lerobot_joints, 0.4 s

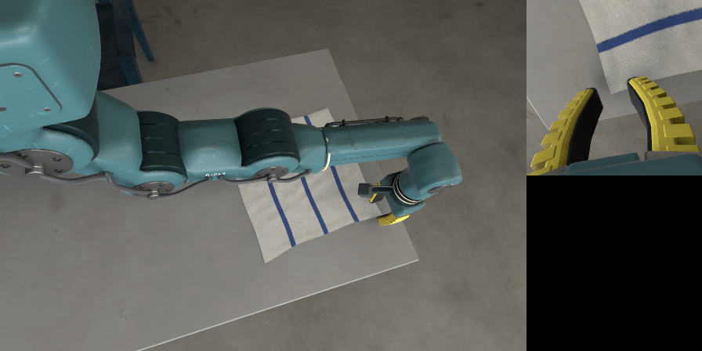R joints 6 31 38 15 0 -84 -6, 515 -114 41, 0 0 -100, -1 100 0, 33. Torso joints 259. Camera 121 -228 817, 19 31 -93, 95 -30 10
{"j1.pos": 5.9, "j2.pos": 30.7, "j3.pos": 38.4, "j4.pos": 15.0, "j5.pos": -0.1, "j6.pos": -84.2, "j7.pos": -6.3, "grip.pos": 36, "t1.pos": 258.5}

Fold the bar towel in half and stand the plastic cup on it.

{"j1.pos": 5.9, "j2.pos": 32.0, "j3.pos": 35.9, "j4.pos": 14.5, "j5.pos": 0.2, "j6.pos": -82.2, "j7.pos": -5.9, "grip.pos": 35, "t1.pos": 258.5}
